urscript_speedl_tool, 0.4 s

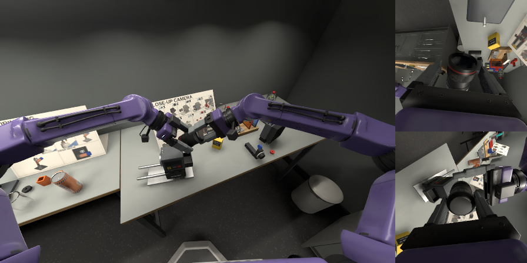R -1 363 339, -82 57 -4, -57 -82 -2, 58. L -35 385 337, 70 71 2, -4 1 100, 88. Base. Camera 1537, 0 71 70, 100 0 0

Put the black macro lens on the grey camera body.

speedl(in_tool([0.000, 0.000, 0.000, 0.00, 0.00, 0.00]), a=5) # right
rq_move(125) # right
speedl(in_tool([-0.001, -0.001, 0.001, 0.01, 0.00, 0.01]), a=5) # left
rq_move(148) # left
set_base([0.000, 0.000, 0.000])
